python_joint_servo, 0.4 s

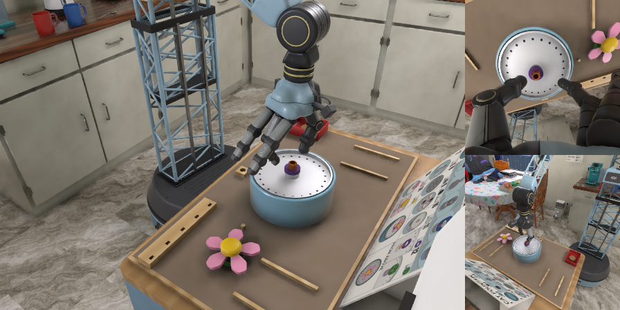R joints 55 79 50 78 109 -56 -63, 757 -361 167, -1 -6 -100, -22 -97 7, 61, tips 0 -43 176, 30 125 157, 0 41 178, -30 125 157. Torso joints 785. Camera 1179 -950 666, -59 57 -58, 71 70 -4
arm.servo_j([0.955, 1.377, 0.876, 1.362, 1.898, -0.985, -1.097])
arm.gripper.move(0.061)
arm.move_thumb(0.000, -0.043, 0.176)
arm.move_index(0.030, 0.125, 0.157)
arm.move_middle(0.000, 0.041, 0.178)
arm.move_ring(-0.030, 0.125, 0.157)
torso.move(0.785)

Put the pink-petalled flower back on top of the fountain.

arm.servo_j([0.986, 1.409, 0.891, 1.260, 1.951, -1.009, -1.109])
arm.gripper.move(0.071)
arm.move_thumb(0.000, -0.050, 0.176)
arm.move_middle(0.000, 0.048, 0.178)
